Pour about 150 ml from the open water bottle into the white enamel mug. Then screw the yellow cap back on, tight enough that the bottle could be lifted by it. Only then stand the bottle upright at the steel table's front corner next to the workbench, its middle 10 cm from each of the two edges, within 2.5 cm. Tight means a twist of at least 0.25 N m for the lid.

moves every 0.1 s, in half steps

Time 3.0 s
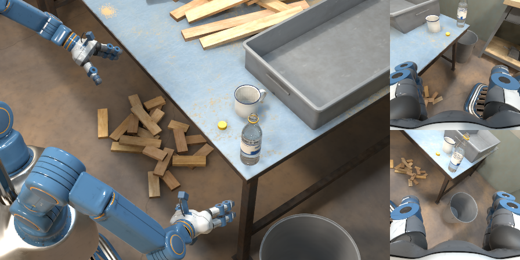C551 R499824448540550577591467474115t500428616i515570617m485570617e424743420 L422830588580549467467490406115t500572616i515429617m485429617e342747568

R500526500e493536504 L500526498e496534491
R500512500e492522502 L500514500e496522493
hold
hold
R500502500
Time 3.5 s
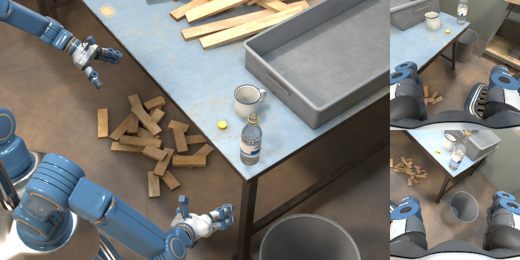C551 R499828448540550577591467474115t500428616i515570617m485570617e423748421 L422835588580549467467490406115t500572616i515429617m485429617e342752567

hold
hold
hold
Le487504505
Le478508510
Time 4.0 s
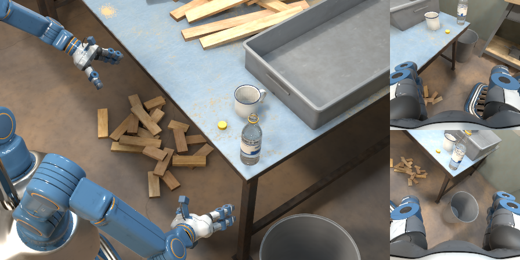C551 R500828448540550577591467474115t500428616i515570617m485570617e423748421 L422835588580549467467490406115t500572616i515429617m485429617e341752568

Le476508510
Le478508510
Le478510512
Le476510512
Le476512510
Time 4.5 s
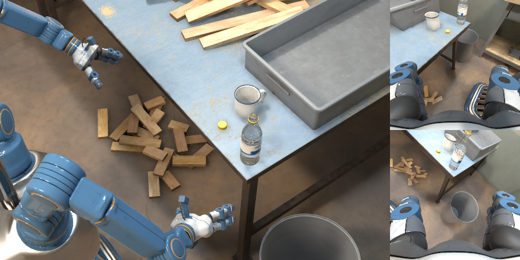C551 R499828448540550577591467474115t500428616i515570617m485570617e423748420 L422835588580549467467490406115t500572616i515429617m485429617e334755571

Le474514511
Le472516513
Le471518515
Le469520516
Le467524516
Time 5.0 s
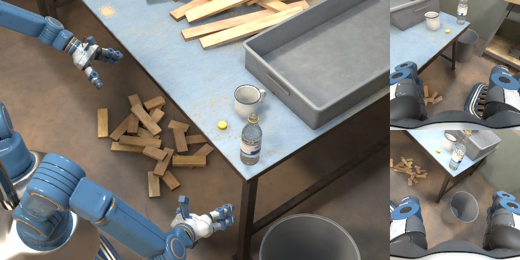C551 R499828448540550577591467474115t500428616i515570617m485570617e423748420 L422835588580549467467490406115t500572616i515429617m485429617e327760574

Le465528517
Le465530517
Le465532519
Le467534518
Le469536518
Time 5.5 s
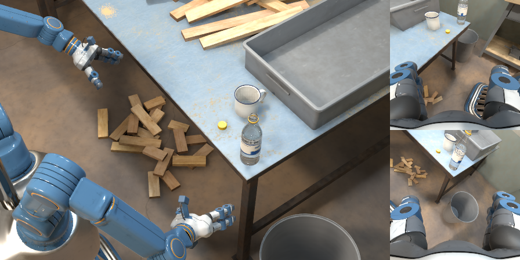C551 R499828448540550577591467474115t500428616i515570617m485570617e423748420 L422835588580549467467490406115t500572616i515429617m485429617e317768579

Le471538517
Le471538517
Le475538516
L500500498e477538514
L505500495e484530512
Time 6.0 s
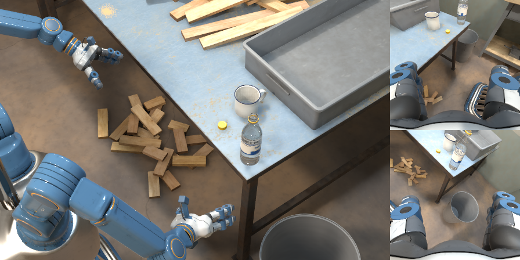C551 R499828448540550577591467474115t500428616i515570617m485570617e423748420 L422835588581549467467490406115t500572616i515429617m485429617e310779584

L515500486499498496500
L536502471500494492500
L559504455501492489500
L574506441501490485500
L581508435500488484500
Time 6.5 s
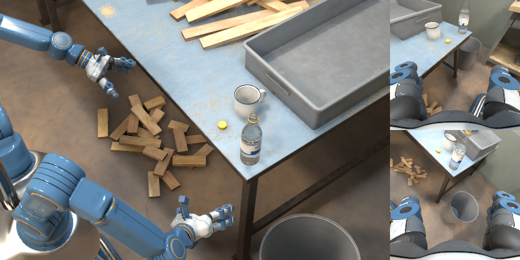C551 R499828448540550577591467474115t500428616i515570617m485570617e423748421 L434836578586542471472492404115t500572616i515429617m485429617e315785590

L583508434502486483500
L583506434502486483500
L584506432500488484500
L584508432500488484500e612552530
L585508434502486483500e619556522
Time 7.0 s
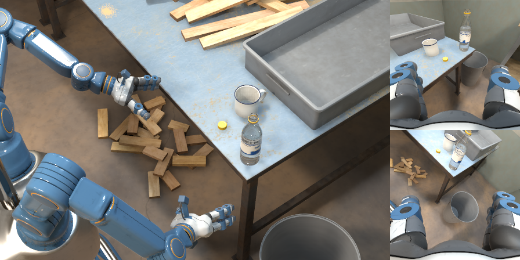C551 R499828448540550577591467474115t500428616i515570617m485570617e423748421 L460838558595526484484497401115t500572616i515429617m485429617e340800601

L585506434502486483500e624568511
L583506434502488483500e627570496
L582508432500488484500e627570481
L584508432500486484500e626568469
L585508434502486485500e620568454
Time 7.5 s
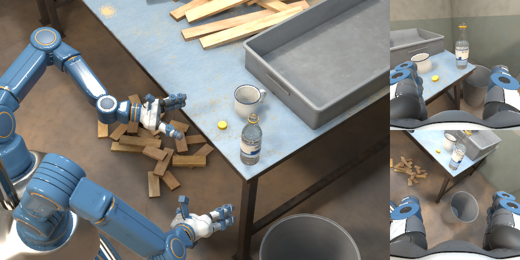C551 R500828448540550577591467474115t500428616i515570617m485570617e423748420 L483840539599510496496499400115t500572616i515429617m485429617e374818599

L585510436502488485500e610562446
L584514440501488485500
L582520455501490487500
L576532473
L571540489501498498500
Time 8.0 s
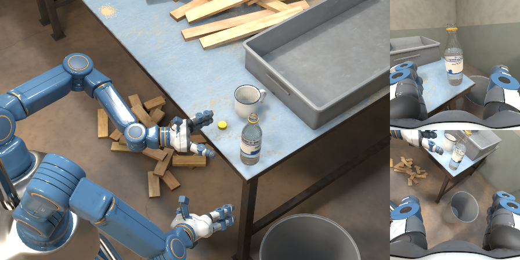C551 R499828448540550577591467474115t500428616i515570617m485570617e423748421 L505846527600500504504500400115t500572616i515429617m485429617e399832583

L568542500
L554536503
L536526504
L519514503
hold
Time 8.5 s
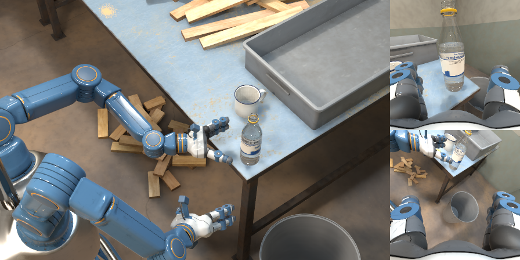C551 R499828448540550577591467474115t500428616i515570617m485570617e423748421 L516853527600500504504500400115t500572616i515429617m485429617e405837575

hold
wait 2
L513502501t500498500i500503500m500503500
L530504503t500495500i500505500m500505500
L550508504i500505500m500505500
L565510505t500495500i500504500m500504500
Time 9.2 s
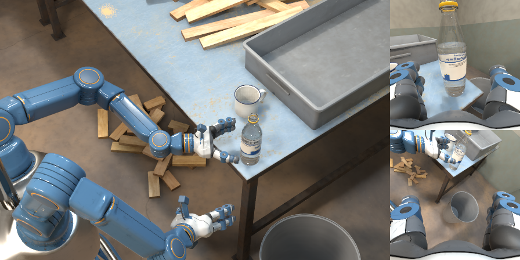C551 R499828448540550577591467474115t500428616i515570617m485570617e423748421 L521854527600500504504500400113t500569616i515433618m485433618e409838572

L567510504t500495500i500504500m500504500
L563508505t500498501i500501500m500501500
L554504503t500492502i500506501m500506501
L546500501t500499500i500500499m500500499
L533500500t500493501i500505501m500505501
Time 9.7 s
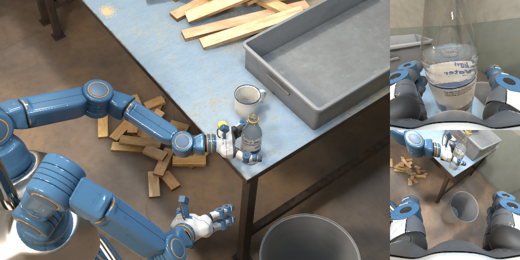C551 R499828448540550577591467474115t500428616i515570617m485570617e423748421 L539856529600500504504500400100t500561617i515439618m485439618e417839559

L521498501t500502498i500499499m500499499
Lt500498500i500503500m500503500
Lt500503498i500499499m500499499
L500500500t500502499
hold
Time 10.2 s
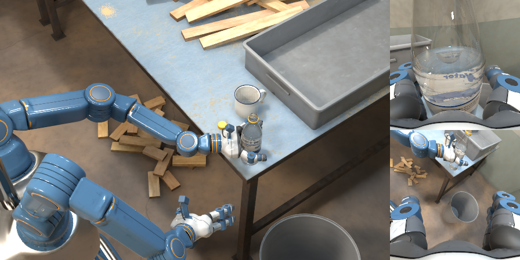C551 R499828448540550577591467474115t500428616i515570617m485570617e423748420 L542856529600500504504500400098t500561616i515440618m485440618e418839556

hold
Lt500497500i500503500m500503500
Lt500495500i500505500m500505500
Lt500495500i500505500m500505500
Lt500495500i500505500m500505500
Lt500494500i500506500m500506500
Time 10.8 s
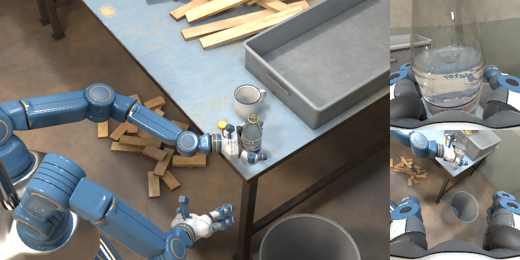C551 R500828448540550577591467474115t500428616i515570617m485570617e423748420 L542856529600500504504500400090t500557616i515444617m485444617e418839556

Lt500494500i500506500m500506500
Lt500494500i500506500m500506500
Lt500495500i500506500m500506500
Lt500494500i500506500m500506500
Lt500495500i500506500m500506500
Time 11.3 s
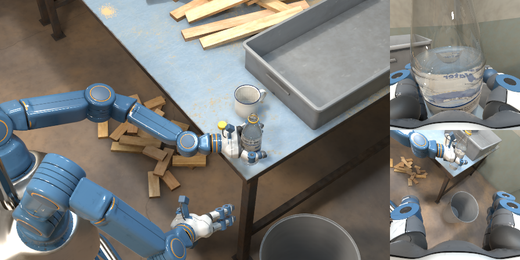C551 R499828448540550577591467474115t500428616i515570617m485570617e423748420 L542856529600500504504500400076t500550616i515452617m485452617e418839556

Lt500495500i500505500m500505500
Lt500495500i500505500m500505500
Lt500495500i500505500m500505500
Lt500495500i500505500m500505500
Lt500495500i500505500m500505500
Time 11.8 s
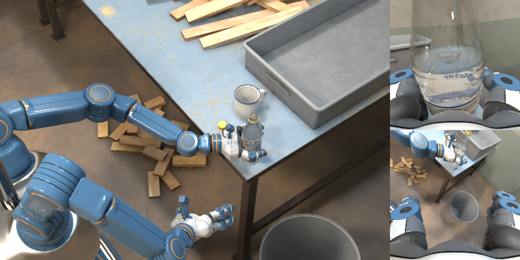C551 R500828448540550577591467474115t500428616i515570617m485570617e423748420 L542856529600500504504500400061t500542616i515459617m485459617e418839556

Lt500495500i500505500m500505500
Lt500495500i500505500m500505500
Lt500495500i500505500m500505500
Lt500495500i500505500m500505500
Lt500495500i500505500m500505500
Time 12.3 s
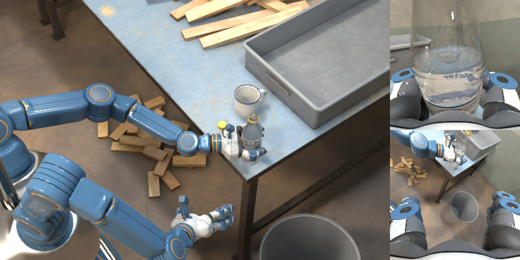C551 R500828448540550577591467474115t500428616i515570617m485570617e423748420 L542856529600500504504500400048t500536616i515465617m485465617e418839556

Lt500495500i500505500m500505500
Lt500495500i500505500m500505500
Lt500495500i500505500m500505500
Lt500495500i500505500m500505500
Lt500495500i500500501m500502500
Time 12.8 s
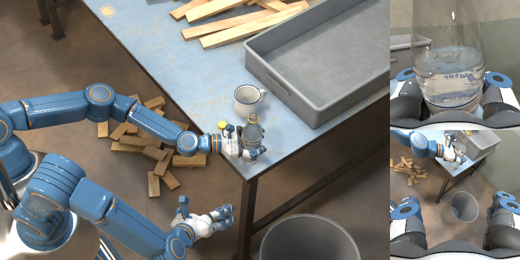C551 R500828448540550577591467474115t500428616i515570617m485570617e423748420 L542856529600500504504500400037t500530616i515470617m485470617e418839556

Lt500497499i500502499m500502499
Lt500491496i500508497m500508497
Lt500486492i500514494m500513494
Lt500485492i500514494m500514494
Lt500486493i500513495m500513495
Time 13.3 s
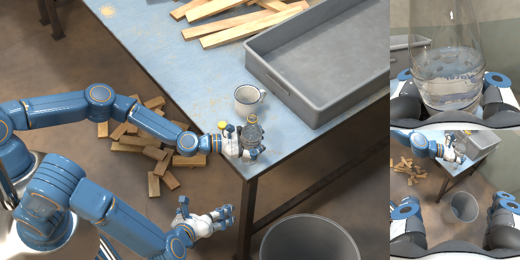C551 R500828448540550577591467474115t500428616i515570617m485570617e423748420 L542856529600500504504500400027t500525613i515475616m485475615e418839556

L498498500t500487495
L498492500i500509497m500509497
L496484501i500508497m500508497
L494468501498500499500
L495460503494498499500
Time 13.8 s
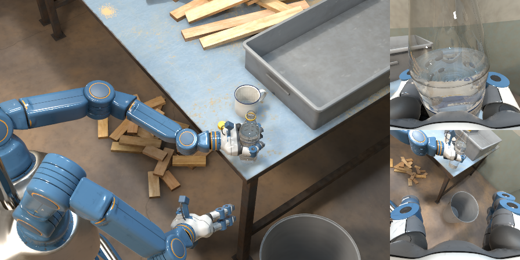C551 R500828448540550577591467474115t500428616i515570617m485570617e423748420 L542852529600500504504499400024t500524613i515477615m485477615e418837557

L500464510485498499500
L506476517479496497500
L512488524472496497500e499518494
L514496525468496497500
L513498528467494498500
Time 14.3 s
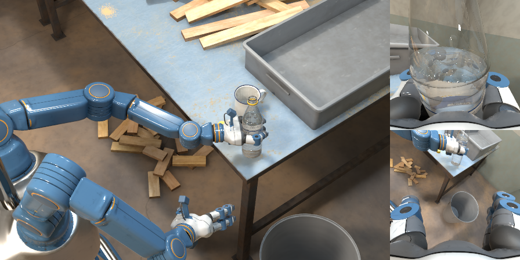C551 R500828448540550577591467474115t500428616i515570617m485570617e423748421 L544848535600499508507474404024t500523613i515477615m485477615e418839557

L513496526467494498500
L515498527467494498500
L514500525466496496500
L510500524466496496500
L507504521467496498500
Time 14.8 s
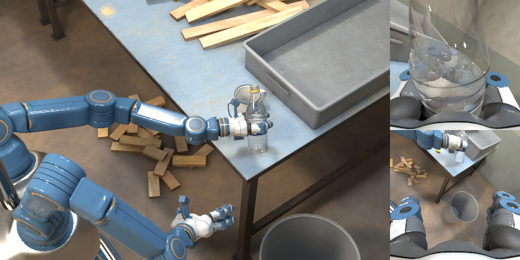C551 R500828448540550577591467474115t500428616i515570617m485570617e423748421 L548849542599499513510444418024t500523613i515477615m485477615e419842552

L504508516467498498500
L501512512468498496500e499508494
L499514513468498496500e497508497
L497514511468500496500e499504502
L497516511470500497500e499502502
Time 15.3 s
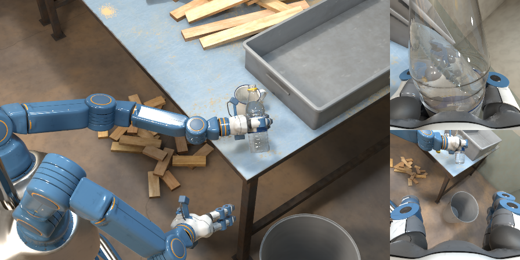C551 R500828448540550577591467474115t500428616i515570617m485570617e423748420 L548853546599500514508421439024t500523613i515477615m485477615e419845551

L498514509472500497500e500502500
L499508504479500497500
L499504502487500499500
hold
hold
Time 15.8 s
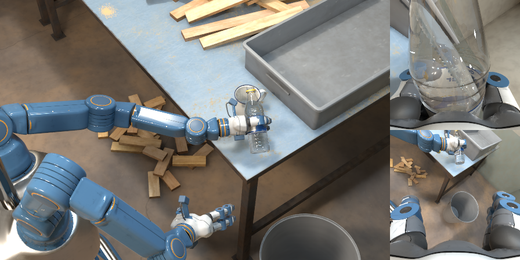C551 R500828448540550577591467474115t500428616i515570617m485570617e423748420 L548855547599500514507413450024t500523613i515477615m485477615e418846551

hold
hold
hold
L500496500
hold
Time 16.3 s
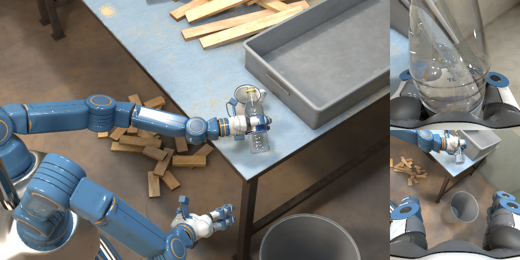C551 R500828448540550577591467474115t500428616i515570617m485570617e423748420 L548855547599500514507414450024t500523613i515477615m485477615e418846551

L500496500498500500500
hold
hold
L499500502490500500500e500496502
L499502506481500498500e502496501
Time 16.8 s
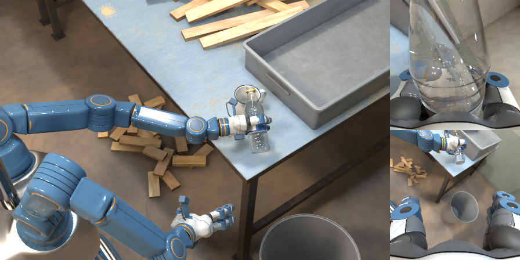C551 R500828448540550577591467474115t500428616i515570617m485570617e423748420 L548855547599500514507412453024t500523613i515477615m485477615e418846551

L501500506477500497500e502494500
L500498502477500497500
L500494500476500496500t500488494i500510496m500510496
L498494500476500496500e500498502
L500490498477500497500
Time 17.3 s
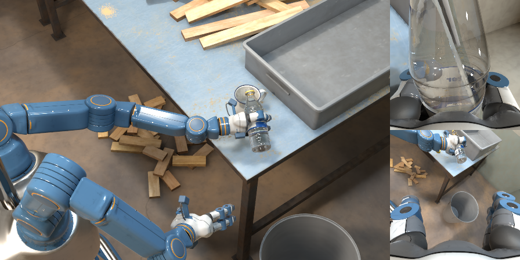C551 R500828448540550577591467474115t500428616i515570617m485570617e423748420 L548855548599500514503403476023t500523613i515477615m485477615e418846551

L500488498479500499500
L500492498485500499500e501492504
L500496500494500499500
L500496500498500499500
L500496500498500500500
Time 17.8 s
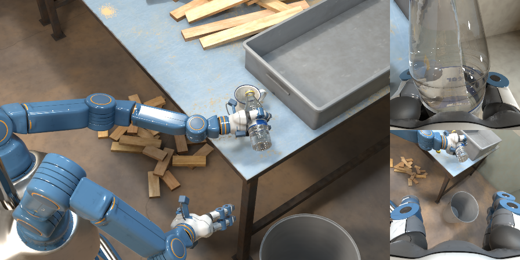C551 R500828448540550577591467474115t500428616i515570617m485570617e423748420 L549854548599500514502401485023t500523613i515477615m485477615e419845551

L498496500496500501500
hold
L500496500498500500500
L500496498498500500500
L500494498498500500500
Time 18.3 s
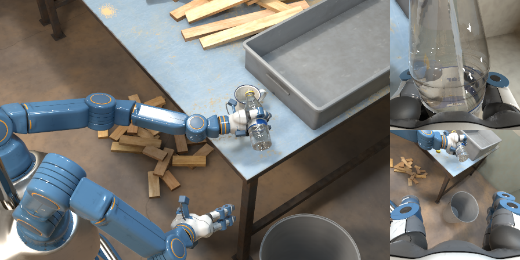C551 R500828448540550577591467474115t500428616i515570617m485570617e423748420 L548853548599500514502401488023t500523613i515477615m485477615e418845552

L500494500496500501500
hold
L498496500498500499500
L498496500498500499500
L500496500
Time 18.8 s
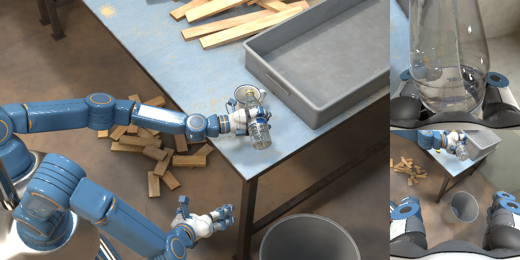C551 R500828448540550577591467474115t500428616i515570617m485570617e423748420 L548853548599500514501401490023t500523613i515477615m485477615e418845552

L500496498496500501500
L500496498
L500496500498500500500
L500496500498500500500
L498496500498500500500
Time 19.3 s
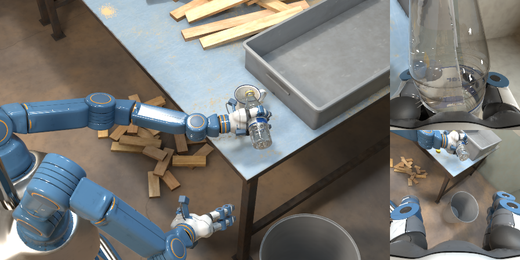C551 R500828448540550577591467474115t500428616i515570617m485570617e423748420 L549852548599500514501400492023t500523613i515477615m485477615e419844552

L498494500498500499500
L500496500496500499500
L500496498
L500496498498500500500
L498496500498500500500
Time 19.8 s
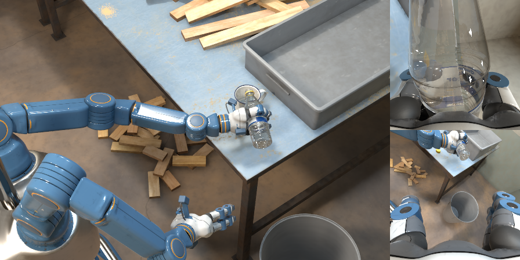C551 R500828448540550577591467474115t500428616i515570617m485570617e423748420 L548852548599500514501400495023t500523613i515477615m485477615e418844552

L500496500
L500496500498500500500
hold
L498496500498500500500
hold
